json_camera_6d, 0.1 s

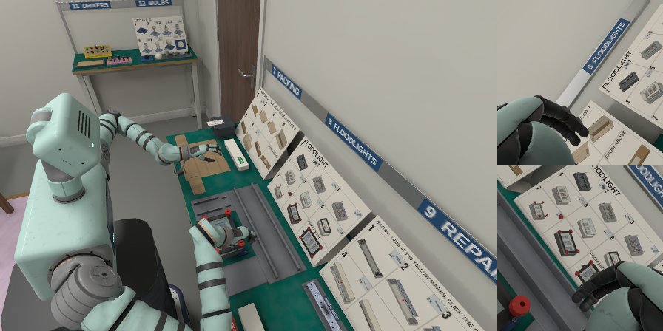R -20 261 904, 13 69 72, 86 -44 27, 37, tips 12 15 104, 17 64 106, 3 64 105. L -139 -38 1158, 69 30 66, -68 59 44, 37, tips 13 -14 105, 18 -63 105, 3 -64 105. Base. Camera 920, 4 -74 -67
{"right": {"position": [-0.020, 0.261, 0.904], "rotation": [-0.496, -0.580, 0.646, 0.859, -0.437, 0.267], "gripper": 0.037, "thumb": [0.012, 0.015, 0.104], "index": [0.017, 0.064, 0.106], "middle": [0.003, 0.064, 0.105]}, "left": {"position": [-0.139, -0.038, 1.158], "rotation": [0.262, 0.746, -0.613, -0.676, 0.595, 0.435], "gripper": 0.037, "thumb": [0.013, -0.014, 0.105], "index": [0.018, -0.063, 0.105], "middle": [0.003, -0.064, 0.105]}, "base": [0.000, 0.000, 0.000]}

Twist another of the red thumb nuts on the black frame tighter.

{"right": {"position": [-0.003, 0.290, 0.863], "rotation": [-0.491, -0.570, 0.659, 0.853, -0.470, 0.229], "gripper": 0.036, "thumb": [0.013, 0.015, 0.104], "index": [0.017, 0.064, 0.105], "middle": [0.003, 0.064, 0.105]}, "left": {"position": [-0.139, -0.038, 1.158], "rotation": [0.263, 0.746, -0.612, -0.676, 0.595, 0.434], "gripper": 0.036, "thumb": [0.013, -0.014, 0.105], "index": [0.018, -0.063, 0.105], "middle": [0.004, -0.065, 0.105]}, "base": [0.000, 0.000, 0.000]}
